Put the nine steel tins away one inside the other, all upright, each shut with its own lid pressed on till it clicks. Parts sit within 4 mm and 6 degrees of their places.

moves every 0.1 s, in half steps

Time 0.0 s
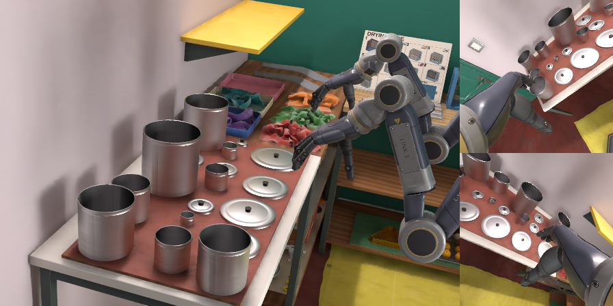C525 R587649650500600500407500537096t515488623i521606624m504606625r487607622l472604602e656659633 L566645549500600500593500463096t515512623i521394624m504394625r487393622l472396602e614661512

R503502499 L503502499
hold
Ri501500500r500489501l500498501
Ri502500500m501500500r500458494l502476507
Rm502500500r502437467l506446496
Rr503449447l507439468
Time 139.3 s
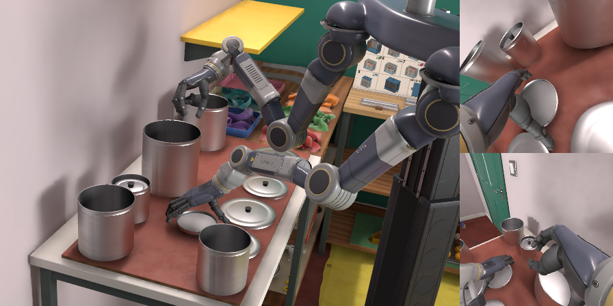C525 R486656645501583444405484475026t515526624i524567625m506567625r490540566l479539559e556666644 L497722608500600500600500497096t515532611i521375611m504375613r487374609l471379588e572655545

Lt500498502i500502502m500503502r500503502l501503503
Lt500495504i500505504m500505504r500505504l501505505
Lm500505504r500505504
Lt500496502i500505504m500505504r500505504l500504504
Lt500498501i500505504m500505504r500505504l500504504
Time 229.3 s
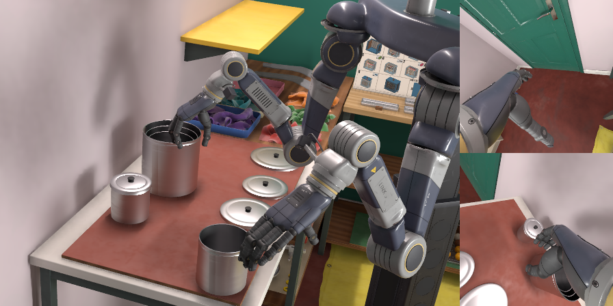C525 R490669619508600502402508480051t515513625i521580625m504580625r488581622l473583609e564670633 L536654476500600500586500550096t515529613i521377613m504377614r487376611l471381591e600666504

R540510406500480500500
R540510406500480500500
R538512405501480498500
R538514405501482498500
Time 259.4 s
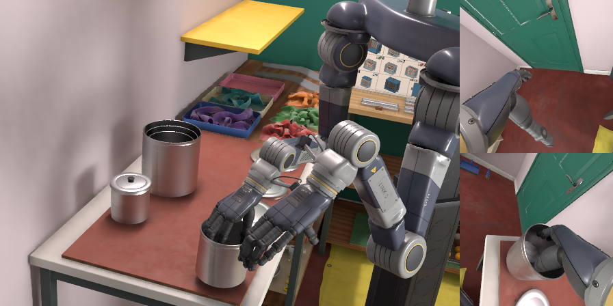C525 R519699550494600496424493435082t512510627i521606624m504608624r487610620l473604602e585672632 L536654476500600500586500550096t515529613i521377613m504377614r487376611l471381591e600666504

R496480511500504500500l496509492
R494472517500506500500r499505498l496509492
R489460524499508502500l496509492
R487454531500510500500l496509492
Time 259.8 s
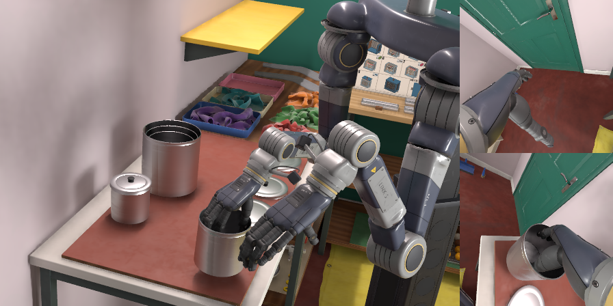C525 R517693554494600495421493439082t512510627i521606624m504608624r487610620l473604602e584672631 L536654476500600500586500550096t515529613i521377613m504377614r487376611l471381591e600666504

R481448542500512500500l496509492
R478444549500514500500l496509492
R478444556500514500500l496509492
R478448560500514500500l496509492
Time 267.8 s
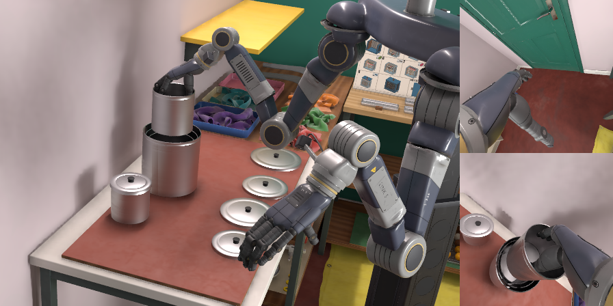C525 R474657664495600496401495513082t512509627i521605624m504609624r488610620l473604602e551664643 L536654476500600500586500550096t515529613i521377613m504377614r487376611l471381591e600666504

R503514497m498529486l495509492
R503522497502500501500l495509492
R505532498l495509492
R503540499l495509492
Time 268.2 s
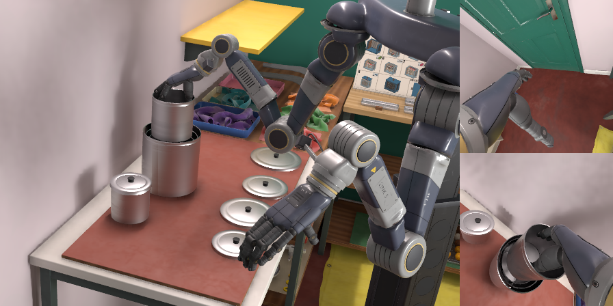C525 R474663664495600497401495513082t512509627i521605624m504609624r488610620l473604602e554665642 L536654476500600500586500550096t515529613i521377613m504377614r487376611l471381591e600666504

R503548499l494509492
R504554499l494509492
R504556499l494509492
R504558499l494509492
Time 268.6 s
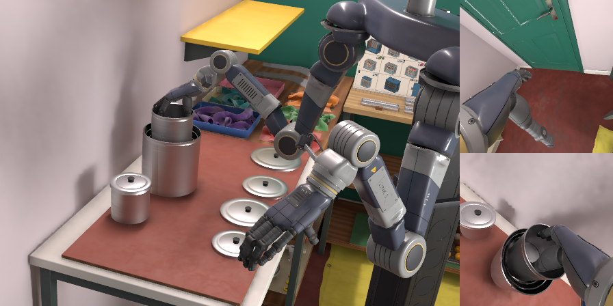C525 R474675664495600497401495513083t512509627i521605624m504609624r487610620l473604602e561668638 L536654476500600500586500550096t515529613i521377613m504377614r487376611l471381591e600666504

R503558499l494509492
R503556499r499502499l495509492
R503556499l495509492
R503556499l495509492
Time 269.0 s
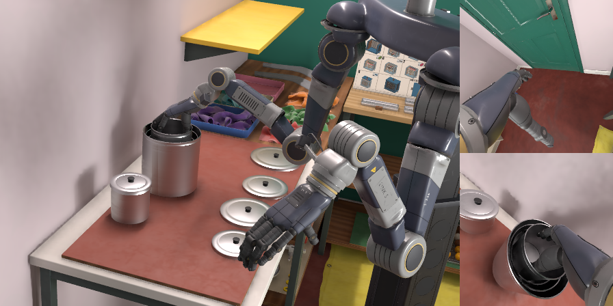C525 R474688664495600497401495513083t512509627i521606624m504609624r487610620l473604602e567670635 L536654476500600500586500550096t515529613i521377613m504377614r487376611l471381591e600666504

R503552499l494509492
R504546499l494509492
R504536499l495509492
R504528499l495509492
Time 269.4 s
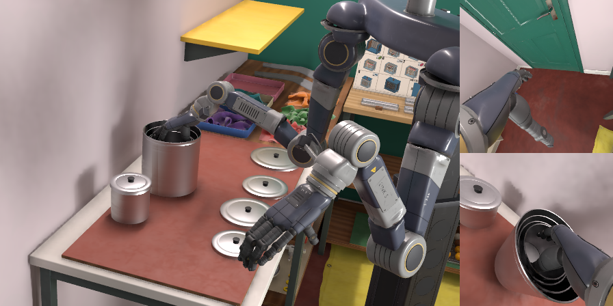C525 R474697664495600497401495513083t512509627i521606624m504609624r487610620l473604602e570671633 L536654476500600500586500550096t515529613i521377613m504377614r487376611l471381591e600666504

R503518499l495509492
R503514499l495509492
R503512499l495509492
R503510497l495509492
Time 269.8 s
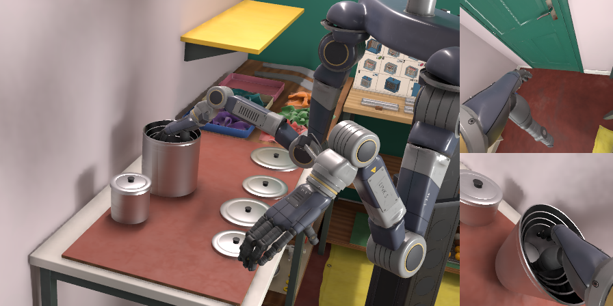C525 R474701664495600497401495513083t512509627i521606624m504609624r487610620l473604602e571671633 L536654476500600500586500550096t515529613i521377613m504377614r487376611l471381591e600666504

R503506497m499528486r500503500l495509492
R503504499l495509492
R503502499l495509492
R503502499l494509492
Ri501504498l494509492
Rm498529486l494509492
Rt509453482i500503499l494509492
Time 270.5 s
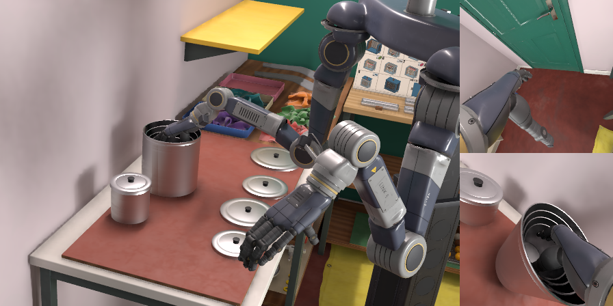C525 R474701664494600497401494513083t512509627i521606624m504608624r488610621l473604602e572671632 L536654476500600500586500550096t515529613i521377613m504377614r487376611l471381591e600666504

Rr499502498l494509492
Rm498530486l494509492
Ri500503498l494509492
Rt509453481l494509492
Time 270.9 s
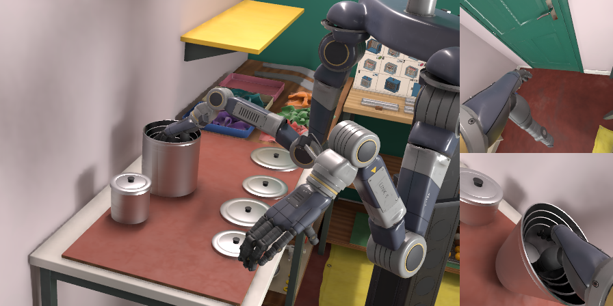C525 R474701664494600497401495513084t512509627i521608623m504608624r488609620l473604602e572671632 L536654476500600500586500550096t515529613i521377613m504377614r487376611l471381591e600666504

Rt510453482i501504498r499503499l494509492
Ri501503498l494509492
Rt510454482l494509492
Rt510452480l494509492
Rt510453481i500504498m498531486r499504499l494509492
Rt511452481l494509492
Rt512452481l495509492
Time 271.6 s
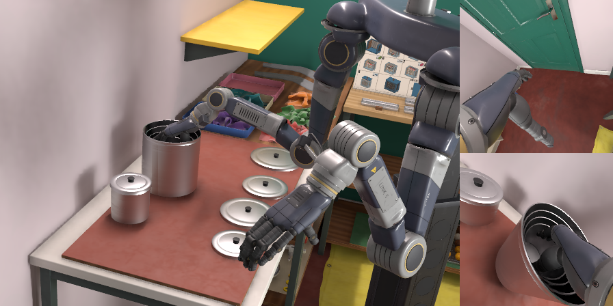C525 R474701664494600497401494513083t513509627i521606624m504609624r487610620l473604602e572671632 L536654476500600500586500550096t515529613i521377613m504377614r487376611l471381591e600666504

Rt512452481l495509492
Rl494509492
Rt512452480l494509492
Rt512453481m498530486l494509492
Rt511452481m498529486l494509492
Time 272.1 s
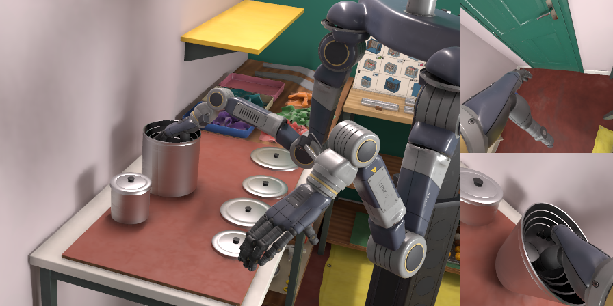C525 R474701664494600497401494513083t515509628i521606624m504609625r488610620l474604602e572671632 L536654476500600500586500550096t515529613i521377613m504377614r487376611l471381591e600666504

Rt510452481l494509492
Rt509452481l493509492
Rt508452481l493509492
Rr498504499
Rl493508493
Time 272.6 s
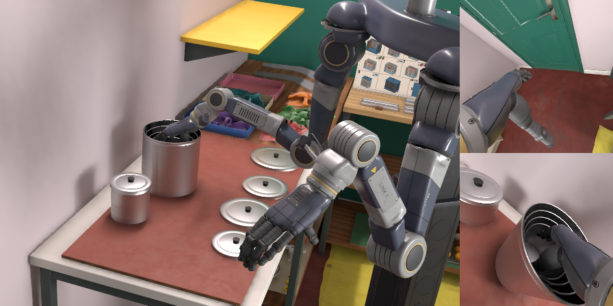C525 R474701664494600497401494513083t515509628i521606624m504609625r488609620l473604600e572671632 L536654476500600500586500550096t515529613i521377613m504377614r487376611l471381591e600666504

Rm497528486l494509493
Rr498504498
Rl494511493
Rm498529486l494510494
Rr499505498l494511493
Rl494512493
hold
Rl494513493
Rm498529486
Rm498530486l494512493
Rl494510493
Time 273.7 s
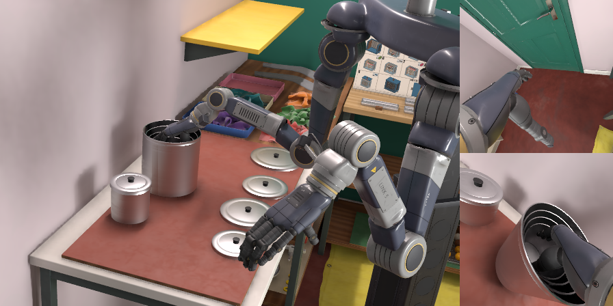C525 R474701664494600497401494513083t514509628i521607624m504608624r488610620l474605601e572671632 L536654476500600500586500550096t515529613i521377613m504377614r487376611l471381591e600666504

Rl493510494
Rl493509494
hold
hold
Rt510452481r499505498
Rm498530486
Rl493509495
Rl493508495
Rm498530486l492507496
Rl492506496
Rl492506497
Rl492505497
Rr499506498
Rm499530486l493505497
Rr500506498l493504498
hold
Rl493503499
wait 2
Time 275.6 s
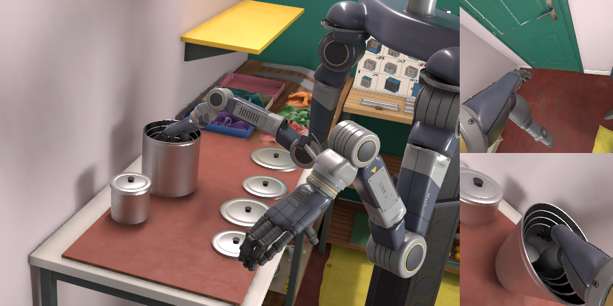C525 R474701664494600497401494513083t515509628i521607624m504608625r487609620l473604602e572671632 L536654476500600500586500550096t515529613i521377613m504377614r487376611l471381591e600666504

Rt510453481r500507497l494503499
hold
Rt509452480m500531485l494503498
Rt508452481m500531486l494505496
Rt509453481l495506496
Rt508452480r499508497
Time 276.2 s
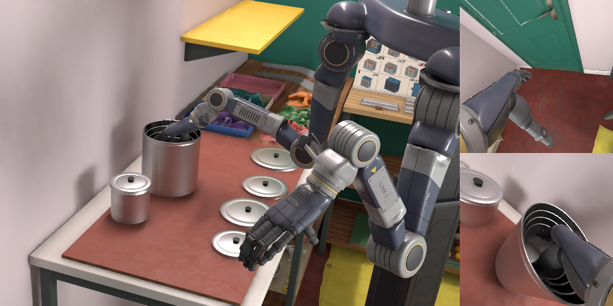C525 R474701664494600497401494513083t515509628i521607624m504608625r488609620l473603602e572671632 L536654476500600500586500550096t515529613i521377613m504377614r487376611l471381591e600666504

hold
Rl496505497
R503500499t510453481
R503498499t508460486i500501500m499520492r499503499l496502499
R500498500t503478495i500498501m499504498r499495501l498498502
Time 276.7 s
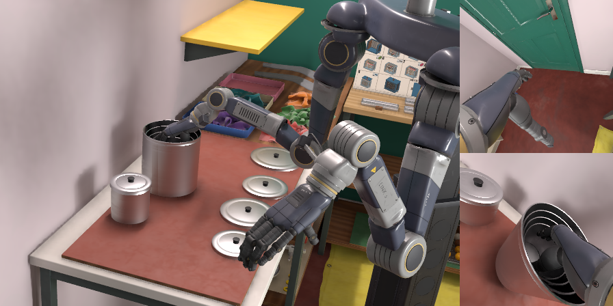C525 R474701664494600497401494513084t515509628i521607624m504609625r488610620l472604601e572671632 L536654476500600500586500550096t515529613i521377613m504377614r487376611l471381591e600666504

R496498501t501488498i500495502m500498500r499492501l499497503
R496500501t501500500i500490503m500496500
R496500499t501515500i500485504m500494501r500495501l500499501
R494502498t501521499i499485503m500493501r500497501l500499501
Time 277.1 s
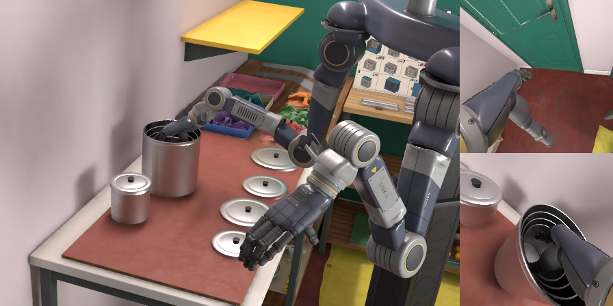C525 R473701664494600497401495513068t516515628i521594627m504601626r487601621l472601604e571671633 L536654476500600500586500550096t515529613i521377613m504377614r487376611l471381591e600666504

R494500500t501519498i499489502m500493501r500497500
R496498501t501511497i500493501m500495500r500497500l500498501
Rt499488498i501496498m500483499r500481500l501483504
R501500498l500483504
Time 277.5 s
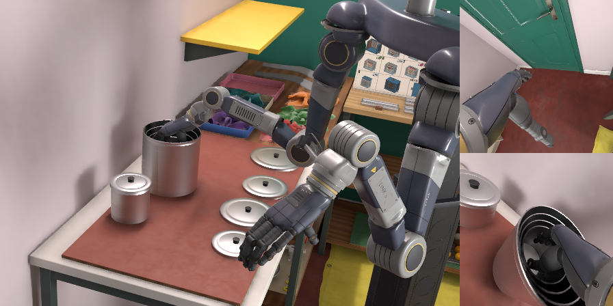C525 R472701664494600497401495513048t516522625i521583628m504587626r487589622l473589608e569671634 L536654476500600500586500550096t515529613i521377613m504377614r487376611l471381591e600666504

R501498498l499488503
Ri500497498l499497500
R503496499
hold
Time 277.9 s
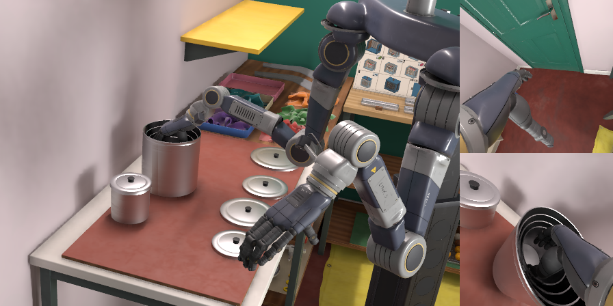C525 R471700664494600497401495513052t515513625i521580625m504581625r487581622l473582609e569671634 L536654476500600500586500550096t515529613i521377613m504377614r487376611l471381591e600666504

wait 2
R505500498
hold
R508500496
R508500496
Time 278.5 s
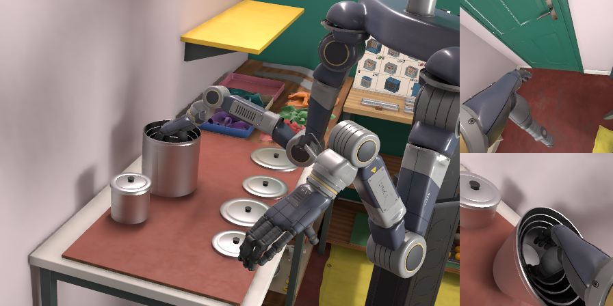C525 R472700664494600497401495513051t515514625i521580625m504581625r487581622l473582609e570671633 L536654476500600500586500550096t515529613i521377613m504377614r487376611l471381591e600666504

R508500496
R506500496
Rt500500499
R505500498
